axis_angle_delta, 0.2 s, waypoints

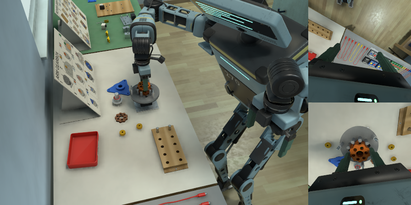R 403 -309 948, 0 0 -100, 28 96 1, 58. L 366 361 1221, 0 0 -100, 0 100 0, 110. Base. Camera 885 712 1894, -33 -64 -69, -87 49 -4

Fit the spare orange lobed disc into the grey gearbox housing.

right position: -0.1 0.0 -1.1; rotation: 0.00 0.00 1.00 0.5; gripper: 4.8
base: 0.0 0.0 0.0
